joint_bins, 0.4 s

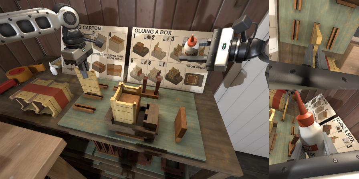R joints 47 24 -19 100 84 -69 107, 530 -54 265, 36 89 -27, 73 -8 68, 39. L joints 104 59 -98 95 97 -93 -54, 464 315 155, 1 0 -100, -100 -1 -1, 7. Torso joints 430. Base. Head 14 42. Camera 121 20 430, 72 18 -67, 24 -97 0

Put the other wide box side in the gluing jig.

129 128 128 128 128 128 129 85 147 138 134 156 119 143 123 0 127 128 128 128 128 128
